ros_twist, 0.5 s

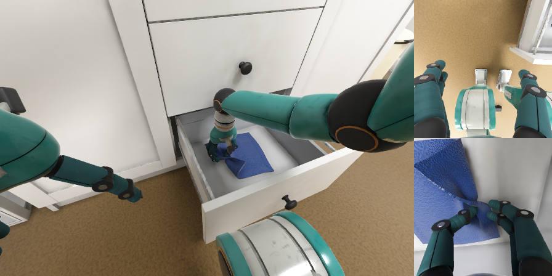R 513 -227 125, 0 0 -100, 10 100 0, 17, tips 0 -18 145, 12 18 146, -12 14 146. L 298 95 415, 0 0 -100, -1 -100 0, 126, tips 0 75 145, 12 -74 147, -12 -74 147. Camera 164 -30 625, 65 -26 -72, -37 -93 0

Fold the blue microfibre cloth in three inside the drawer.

right_twist: {linear: {x: -0.002, y: -0.001, z: 0.033}, angular: {x: 0.00, y: 0.00, z: 0.00}}
right_gripper: {position: 0.008}
right_thumb: {thumb_x: 0.000, thumb_y: 0.019, thumb_z: -0.005}
right_index: {index_x: 0.000, index_y: -0.019, index_z: -0.004}
right_middle: {middle_x: 0.000, middle_y: -0.010, middle_z: -0.003}
left_twist: {linear: {x: 0.000, y: 0.000, z: 0.000}, angular: {x: 0.00, y: 0.00, z: 0.00}}
left_gripper: {position: 0.126}
left_thumb: {thumb_x: 0.000, thumb_y: 0.000, thumb_z: 0.000}
left_index: {index_x: 0.000, index_y: 0.000, index_z: 0.000}
left_middle: {middle_x: 0.000, middle_y: 0.000, middle_z: 0.000}
